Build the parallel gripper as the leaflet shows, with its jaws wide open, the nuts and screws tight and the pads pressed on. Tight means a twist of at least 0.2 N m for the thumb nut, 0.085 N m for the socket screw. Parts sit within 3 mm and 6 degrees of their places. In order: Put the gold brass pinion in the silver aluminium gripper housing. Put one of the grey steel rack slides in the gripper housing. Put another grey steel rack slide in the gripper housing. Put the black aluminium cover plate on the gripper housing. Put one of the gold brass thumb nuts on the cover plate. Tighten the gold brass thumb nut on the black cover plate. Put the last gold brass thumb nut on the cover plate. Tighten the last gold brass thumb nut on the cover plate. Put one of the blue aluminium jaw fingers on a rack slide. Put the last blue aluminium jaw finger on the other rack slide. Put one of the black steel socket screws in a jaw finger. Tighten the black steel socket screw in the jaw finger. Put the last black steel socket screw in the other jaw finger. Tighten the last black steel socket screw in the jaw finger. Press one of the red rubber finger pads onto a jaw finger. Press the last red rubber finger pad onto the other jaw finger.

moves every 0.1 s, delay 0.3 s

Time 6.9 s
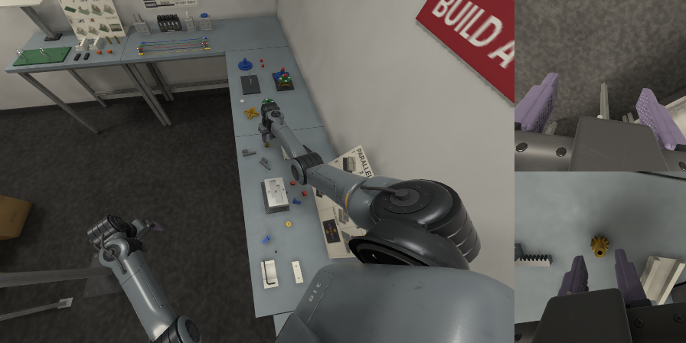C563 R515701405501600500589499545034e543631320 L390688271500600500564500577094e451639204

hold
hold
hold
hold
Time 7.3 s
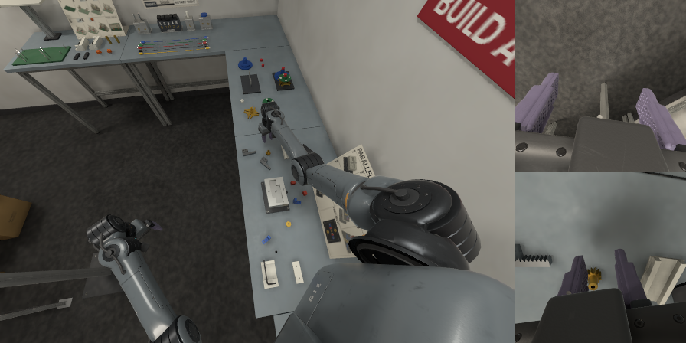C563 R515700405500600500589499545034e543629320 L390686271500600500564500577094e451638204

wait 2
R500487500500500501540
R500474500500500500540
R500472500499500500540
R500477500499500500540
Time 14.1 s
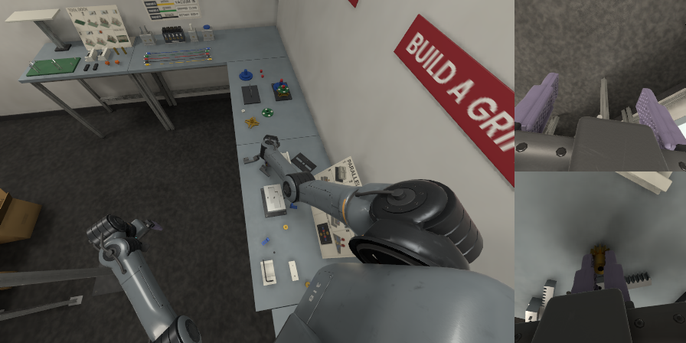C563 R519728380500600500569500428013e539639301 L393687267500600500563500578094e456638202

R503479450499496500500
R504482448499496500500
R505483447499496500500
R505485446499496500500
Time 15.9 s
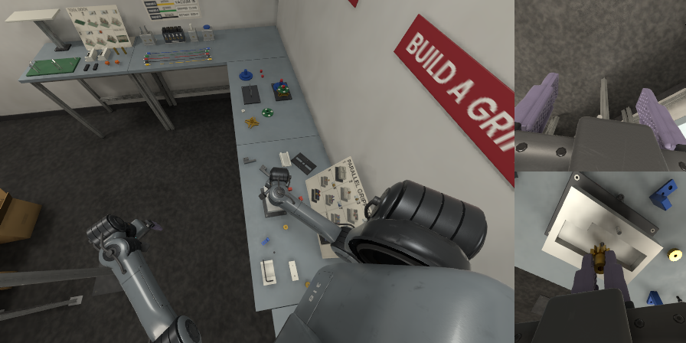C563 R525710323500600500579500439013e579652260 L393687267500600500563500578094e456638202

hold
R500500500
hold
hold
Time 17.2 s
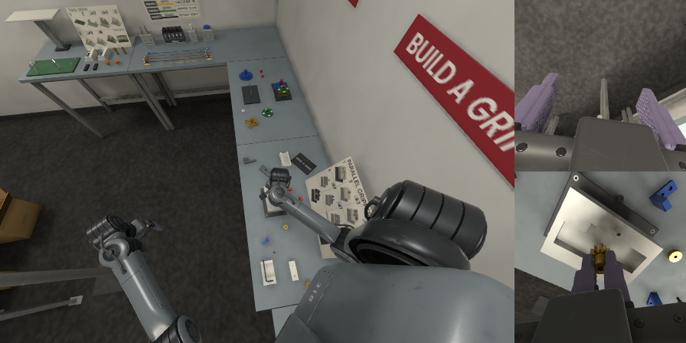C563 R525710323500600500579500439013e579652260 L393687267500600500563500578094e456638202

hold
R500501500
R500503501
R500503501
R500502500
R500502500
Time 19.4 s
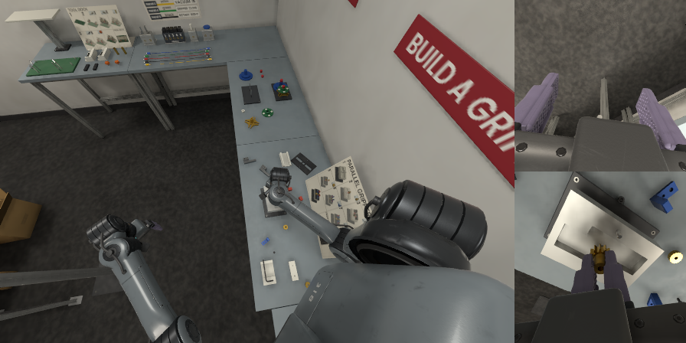C563 R525711323500600500579499439013e578652259 L393687267500600500563500578094e456638202

R501501497
R502501498
R502501500500500500500
R502501501
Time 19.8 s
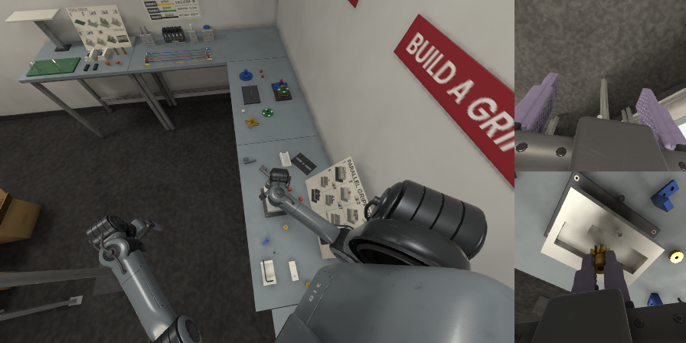C563 R525711323500600500579500439013e578652259 L393687267500600500563500578094e456638202

R502501502
R501501502
R499502500
R500500500
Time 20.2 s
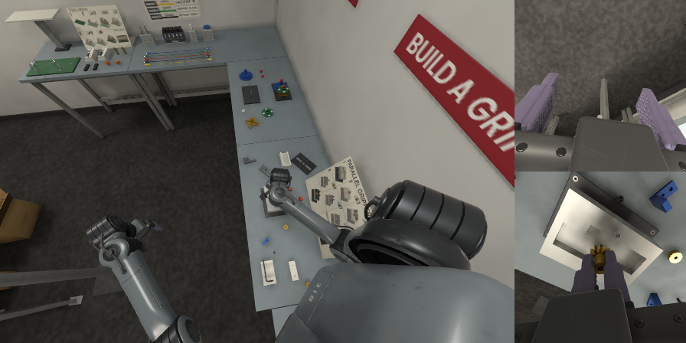C563 R526711323500600500579500439013e578652258 L393687267500600500563500578094e456638202

hold
hold
hold
hold
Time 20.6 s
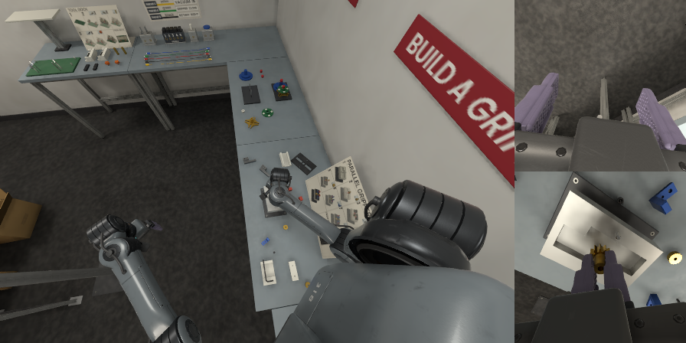C563 R526711323500600500579500439013e578652259 L393687267500600500563500578094e456638202

hold
R500499501
R500497501
hold
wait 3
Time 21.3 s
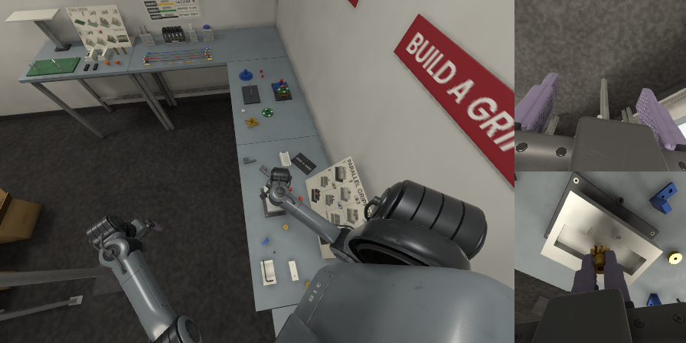C563 R526711324500600500579500439013e578652259 L393687267500600500563500578094e456638202

R500500499
R499501499
R499502499500499500500
R500502500
R500502500
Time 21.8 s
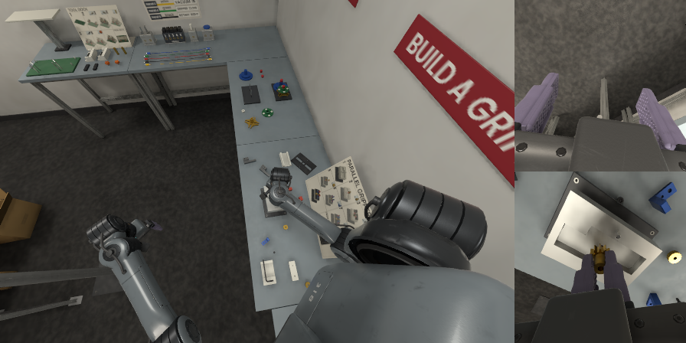C563 R526711323500600500579500439013e578652259 L393687267500600500563500578094e456638202

R500502500
R500500500
hold
hold
hold
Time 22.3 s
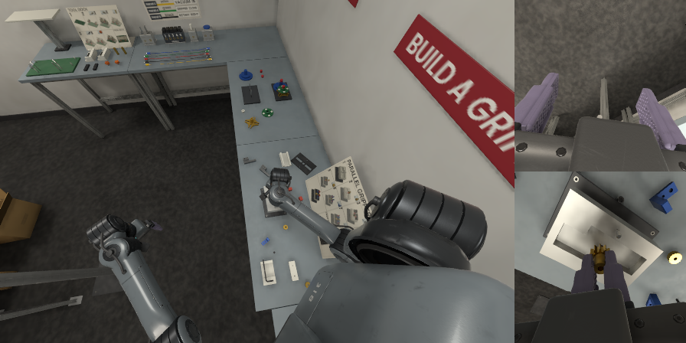C563 R526711323500600500580500439013e578652259 L393687267500600500563500578094e456638202

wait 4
R499500500
R499501499
R500501498
R502501498
R503501499
R503501501
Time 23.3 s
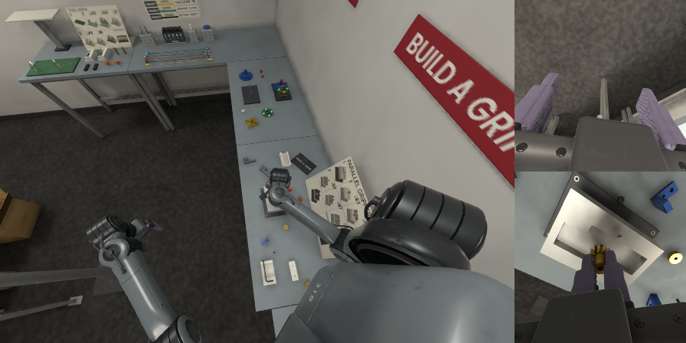C563 R525711323500600500580500439013e578652258 L393687267500600500563500578094e456638202

R502501503
R500501503
R500500500
hold
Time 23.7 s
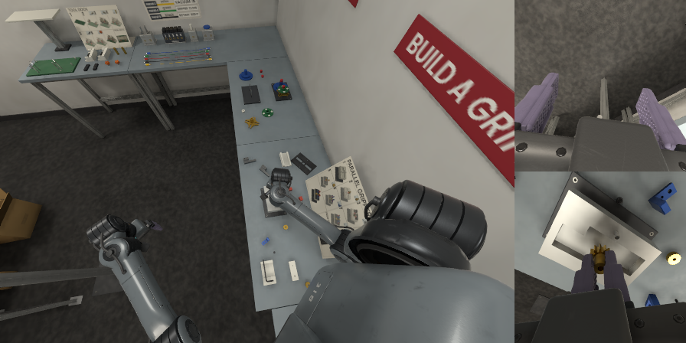C563 R526711323500600500580500439013e578652258 L393687267500600500563500578094e456638202

R501500500
hold
hold
hold
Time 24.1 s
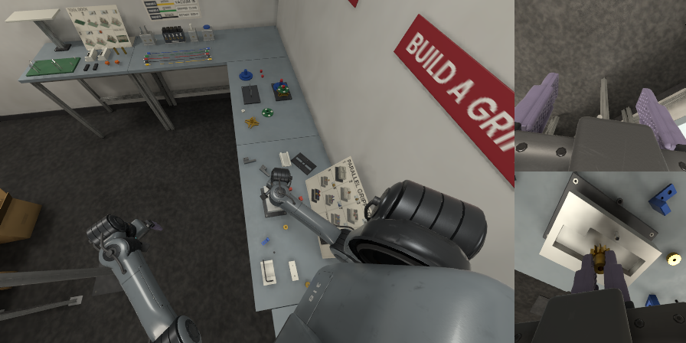C563 R526711323500600500580500439013e578652258 L393687267500600500563500578094e456638202

R500499501
R500497501
R500497500
hold
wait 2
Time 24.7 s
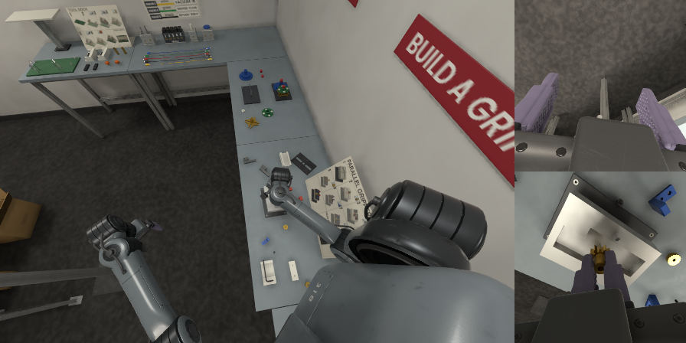C563 R526711324500600500579500439013e579652259 L393687267500600500563500578094e456638202

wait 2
R499501500500501500500
R498502500
R499502500
R500502500
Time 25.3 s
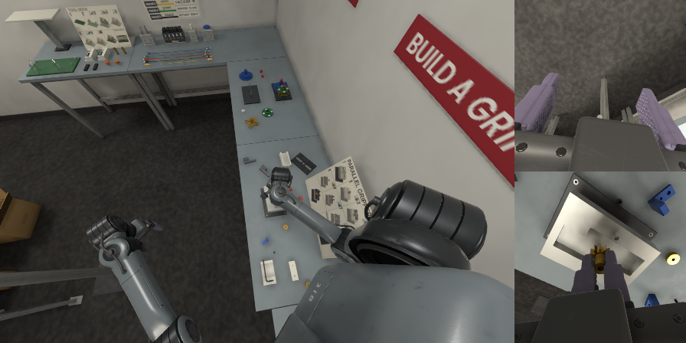C563 R526711323500600500579500439013e578652259 L393687267500600500563500578094e456638202

R500502500
R500503500
R500500500
hold
hold
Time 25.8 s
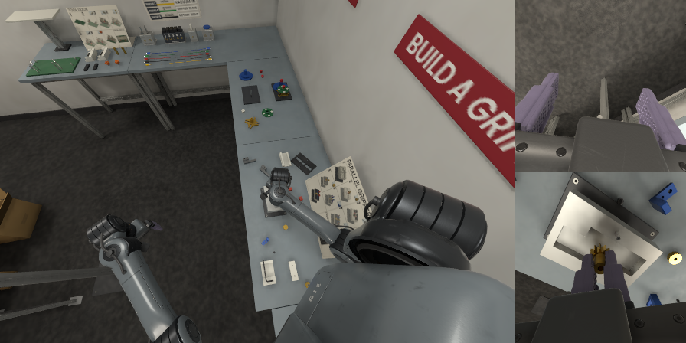C563 R526711323500600500579500439013e578652258 L393687267500600500563500578094e456638202

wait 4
R499500500
R498500499
R499501498
R502501498
R503501498
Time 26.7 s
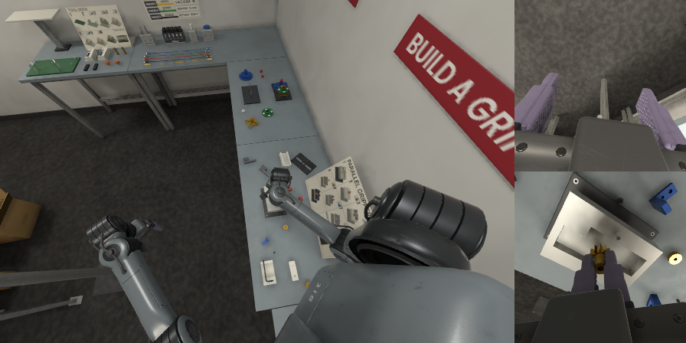C563 R526711323500600500579500439013e578652259 L393687267500600500563500578094e456638202

R504501500
R503501502
R502501503
R500501504
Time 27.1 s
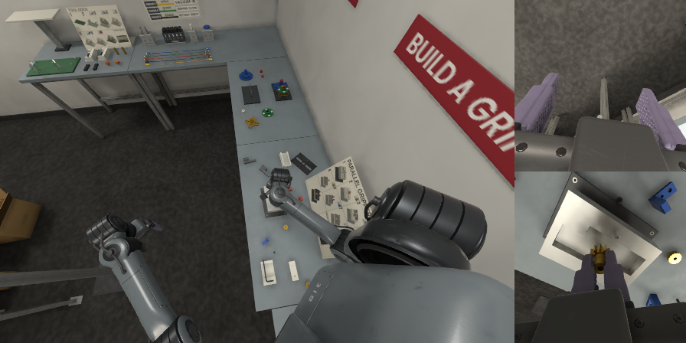C563 R526711323500600500579500439013e578652258 L393687267500600500563500578094e456638202

R498501503
R496501501
R496501500
R497501498
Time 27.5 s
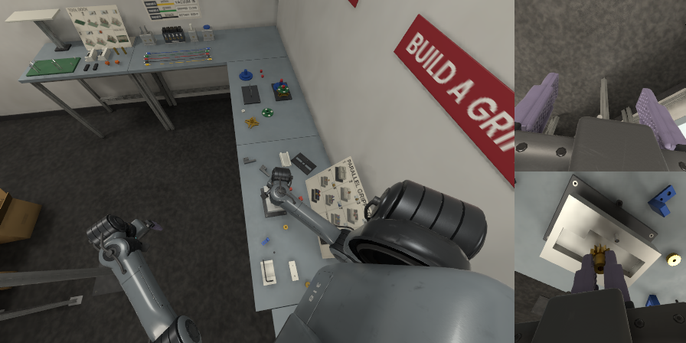C563 R527711324500600500579500439013e578652259 L393687267500600500563500578094e456638202

R498501496
R500502497
R502503500
R503505500
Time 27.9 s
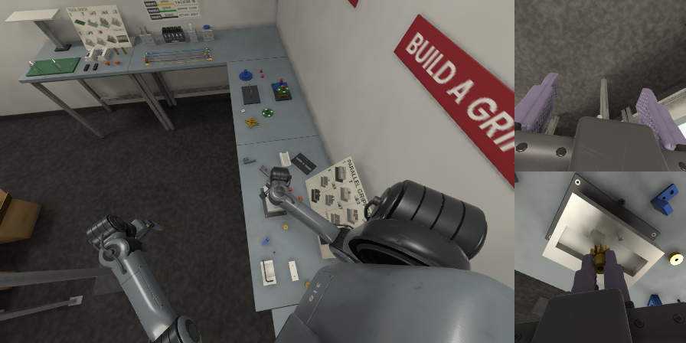C563 R525711324500600500579500439013e578652259 L393687267500600500563500578094e456638202

R501500500
hold
hold
hold
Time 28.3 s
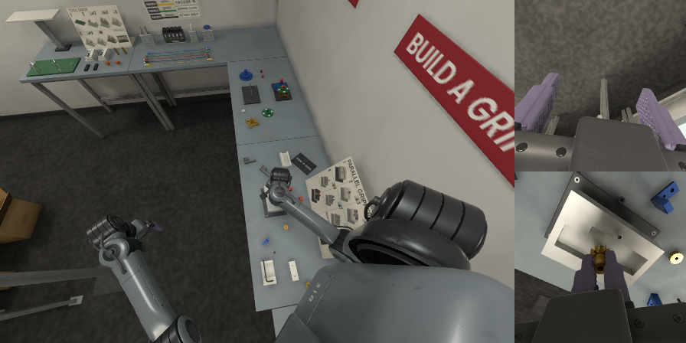C563 R526712324500600500579500439013e578652258 L393687267500600500563500578094e456639202

hold
hold
R502497500
R502495500
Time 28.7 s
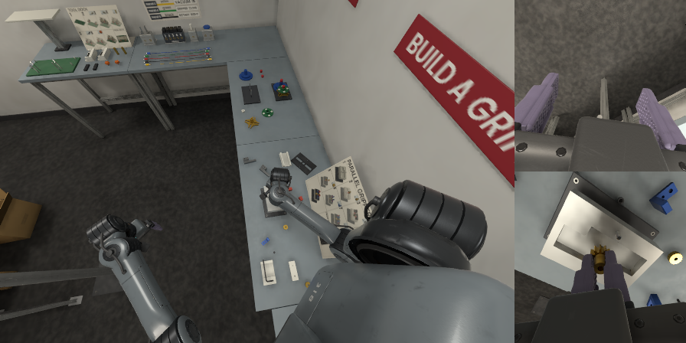C563 R526711323500600500579500439013e578652259 L393687267500600500563500578094e456638202

hold
hold
hold
R499500499500501500500
R497500498500502501500
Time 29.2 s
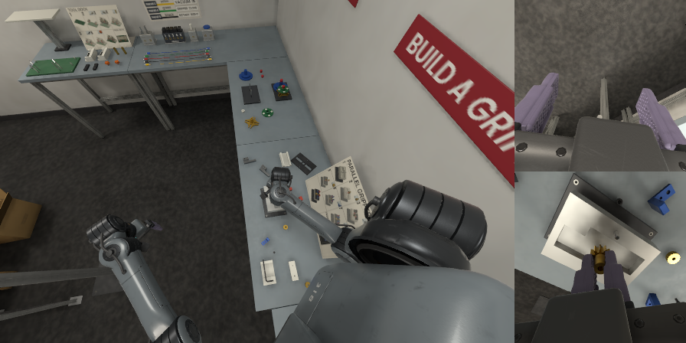C563 R526710323500600500579500439013e579652259 L393687267500600500563500578094e456638202

R497500497500502501500
R498501497
R500503499
R500504500
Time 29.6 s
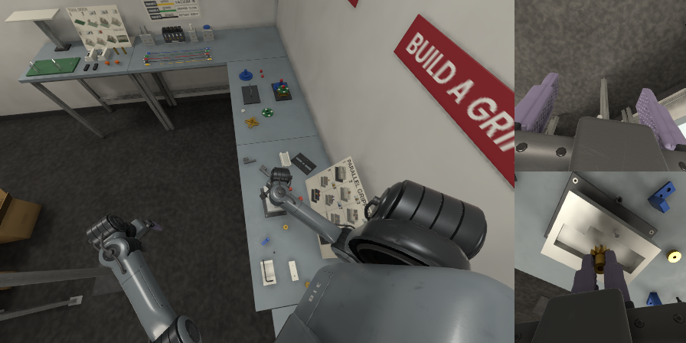C563 R525710323499600500578500437013e578652258 L393687267500600500563500578094e456638202

R499503500
R500502500
R500503500
R499504499
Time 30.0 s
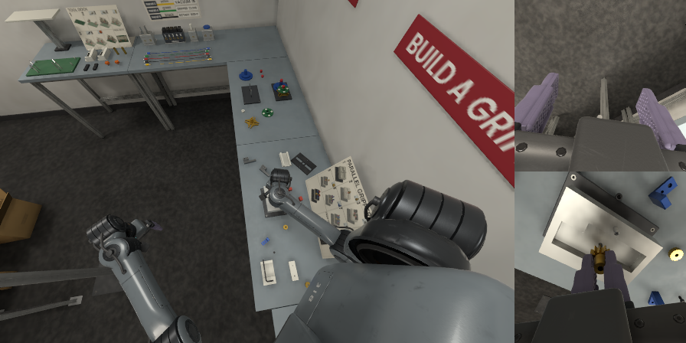C563 R525712322499600500577500437013e577652258 L393687267500600500563500578094e456638202

R499504499
R499504500
R499505500
R499505499
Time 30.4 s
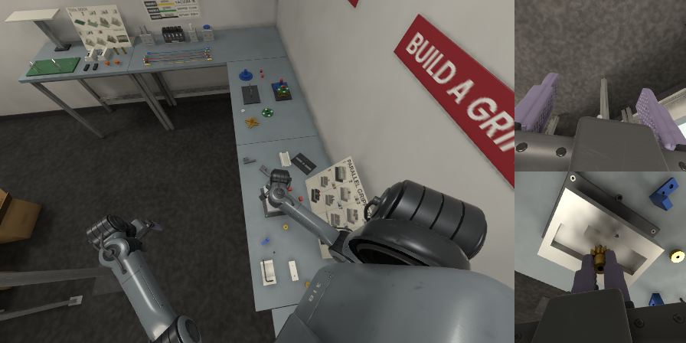C563 R525713322500600500578500437013e576652256 L393687267500600500563500578094e456638202

R499504499
R499505500
R499505500
R499504499
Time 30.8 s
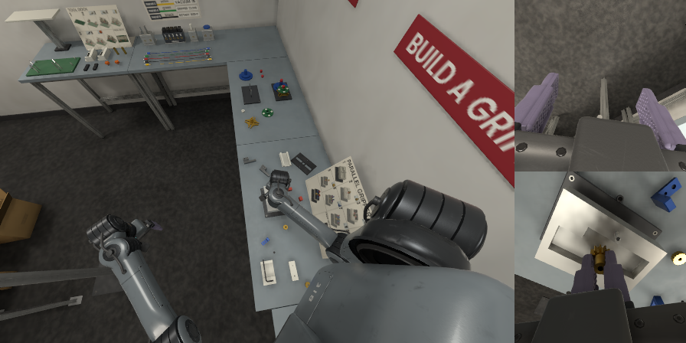C563 R525715322500600500578500437013e574652254 L393687267500600500563500578094e456638202

R499504499
hold
R499501500
R499500500
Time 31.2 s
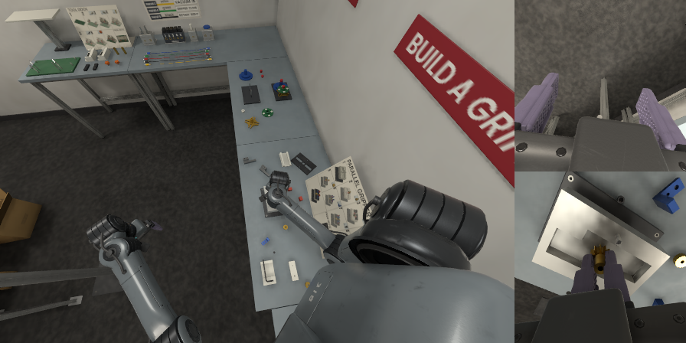C563 R525717322500600500578500437013e571652253 L393687267500600500563500578094e456638202

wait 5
R499500500500500500512
hold
hold
hold
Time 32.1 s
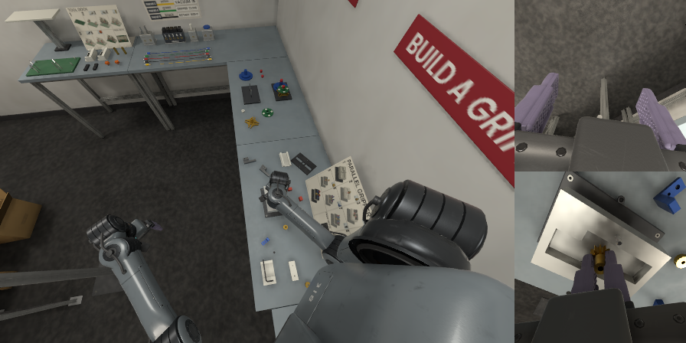C563 R525717322500600500578500437013e571652253 L393687267500600500563500578094e456638202

R500493501
R500481502
R498481514500489500500
R493492535500471500500
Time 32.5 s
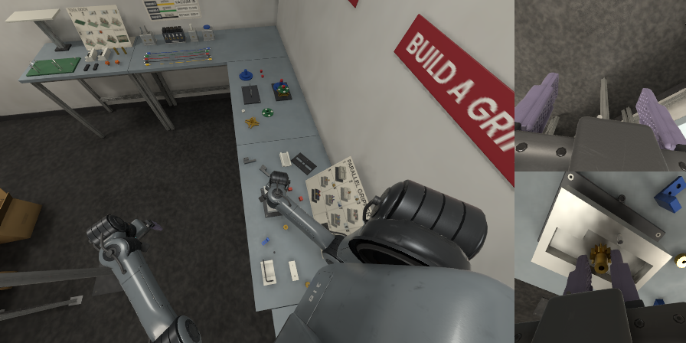C563 R525716322500600500578500437025e572652254 L393687267500600500563500578094e456638202

R487503551500459500509
R486511555500455500500
R488515554500455500500
R488516554501456501500
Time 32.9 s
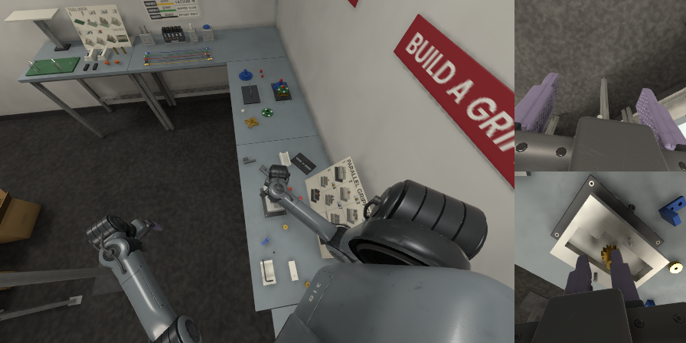C563 R523712333500600500592500462025e569653264 L393687267500600500563500578094e456638202

R488516554501456501500
R488516553501457500500
R490514546501463500500
R493510534501472501500
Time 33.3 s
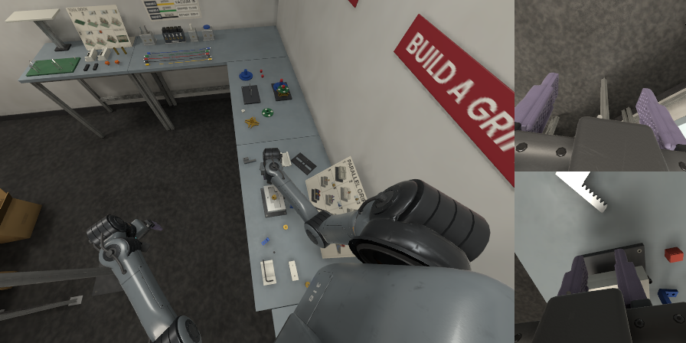C563 R516719359500600499593501536034e554651279 L393687267500600500563500578094e456638202

R496506520501483501500
R499503509501493500500
hold
hold
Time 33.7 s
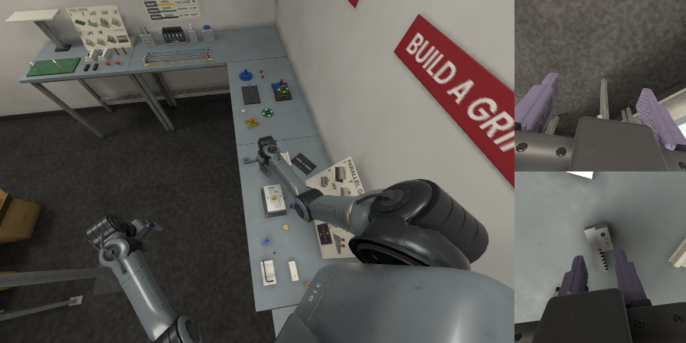C563 R513724374499600500569501572034e549645295 L393687267500600500563500578094e456639202

hold
R500511500
R501521499
R501521500
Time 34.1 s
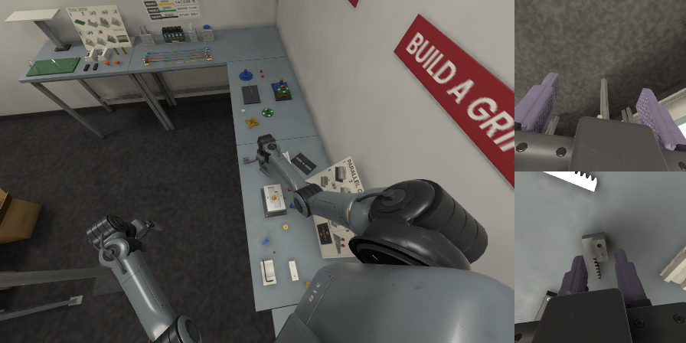C563 R512725375499600500568500573034e549645296 L393687267500600500563500578094e456638202

R500517500
R500510500
hold
hold
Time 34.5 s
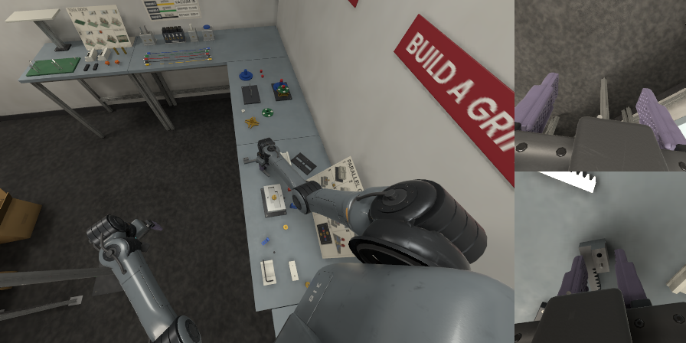C563 R513733375500600500568500573034e547643299 L393687267500600500563500578094e456638202

R500500500500500500466
hold
hold
hold
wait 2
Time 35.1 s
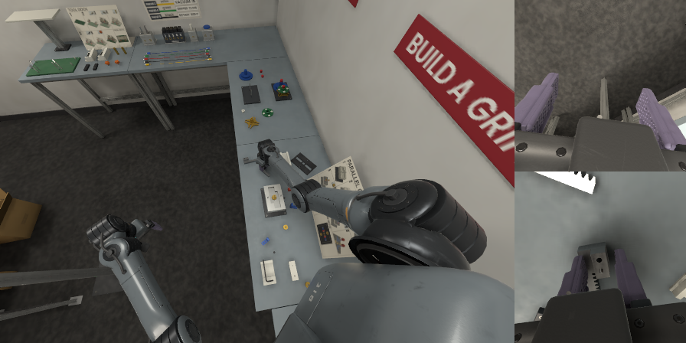C563 R513734375500600500568500573034e547643299 L393687267500600500563500578094e456638202

hold
hold
R501488495500502499500
R503476488500506499500
R505467478500510499500
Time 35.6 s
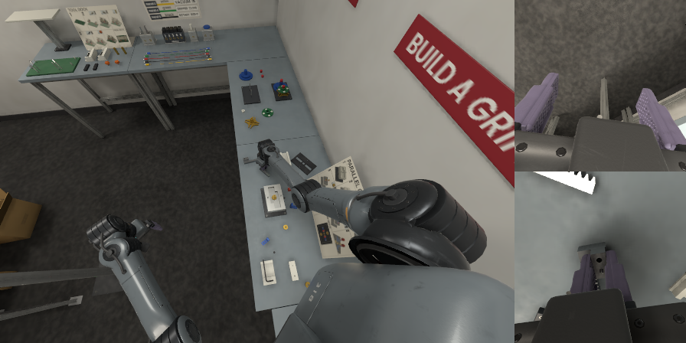C563 R513734375500600500568500573015e547643299 L393687267500600500563500578094e456638202

R508461469500514498500
R509461461500518498500
R510465457500520498500
R512473453500522498500
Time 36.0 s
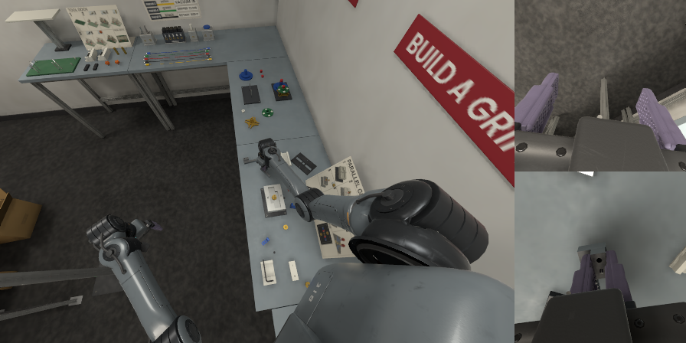C563 R515722368501600501576499565015e553649286 L393687267500600500563500578094e456638202

R513481449501523498500
R513492449501523498500
R511501455501520498500
R507511473500512498500
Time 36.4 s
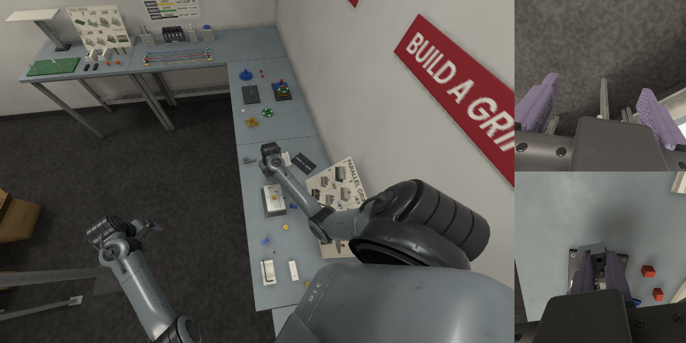C563 R520708348504600501592496538015e569653271 L393687267500600500563500578094e456638202

R502517491
R499512500
R500504501500501500500
R501500501
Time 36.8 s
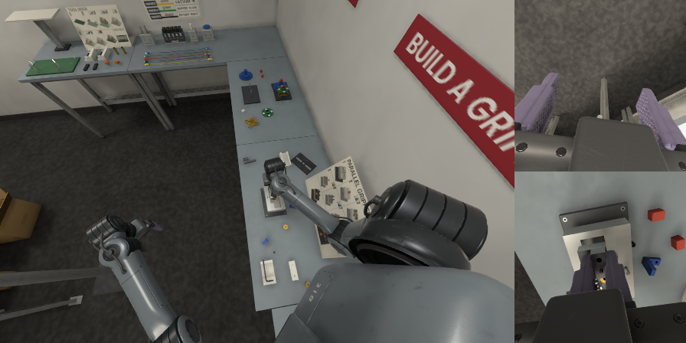C563 R524710332507600501599493516015e577652265 L393687267500600500563500578094e456638202

R500500501500500500500
R500499500
R500499500
hold
